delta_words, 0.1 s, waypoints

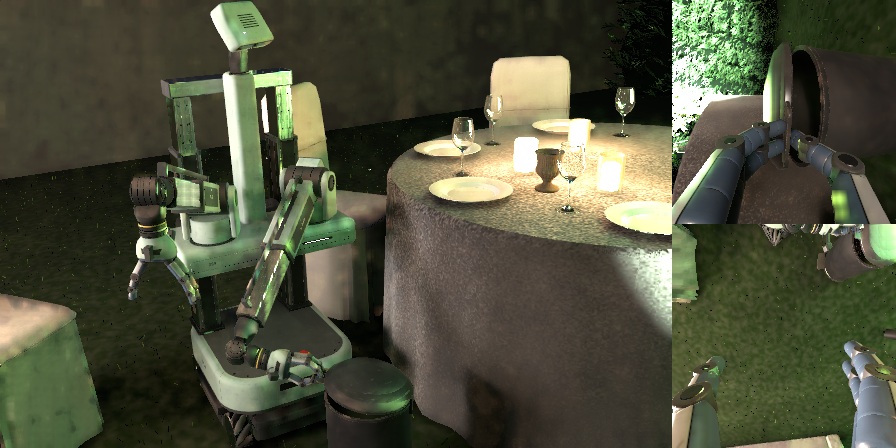R -418 640 1322, 0 100 0, 99 0 -16, 126, tips 0 -75 146, 12 74 147, -12 74 147. L -95 1031 1578, 96 24 -17, -23 97 4, 1, tips 0 13 146, 12 -5 147, -12 -6 146. Camera 1430, -2 35 94, 100 5 0

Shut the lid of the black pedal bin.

R up 1 L left 4 down 25 tipnear 1 tipright 5 close 1t500490496i500506498m500505498
